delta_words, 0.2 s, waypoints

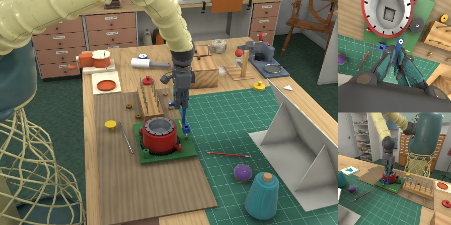R 48 744 1096, -1 100 0, -21 0 98, 9. Base. Camera 919, 0 58 81, 100 0 0

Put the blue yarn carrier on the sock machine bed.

R down 3 close 9 B500500500
